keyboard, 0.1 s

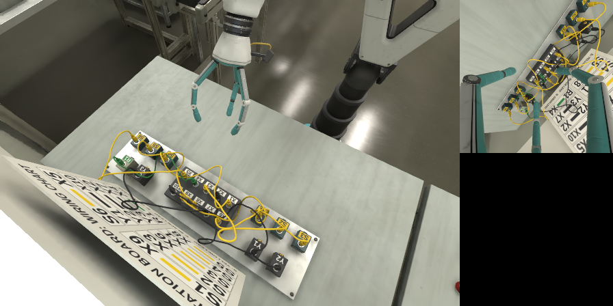R -32 477 341, -20 87 -46, -37 -50 -78, 99, tips 0 -57 200, 48 28 200, -48 28 200. Base. Camera 688, -2 89 46, 100 2 0

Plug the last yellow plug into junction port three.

> d1 r2 w8 i1 l1 z30 thumb 0 -5 0 index 5 3 0 middle -5 3 0
